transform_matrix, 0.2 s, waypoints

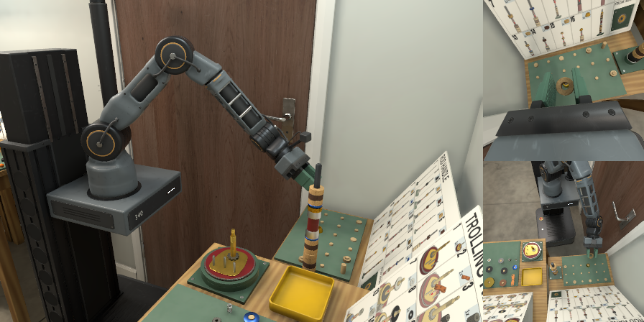R 636 152 161, 81 -16 -56, -19 -98 -1, 30. Base. Camera 761 -742 567, -33 87 -37, 93 36 1
matrix: 0.549 -0.191 0.814 0.636 -0.111 -0.982 -0.155 0.152 0.828 -0.006 -0.560 0.161; gripper: 0.030
base: 0.000 0.000 0.000

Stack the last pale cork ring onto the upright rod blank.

matrix: 0.539 -0.266 0.799 0.640 -0.154 -0.964 -0.218 0.116 0.828 -0.006 -0.560 0.200; gripper: 0.001
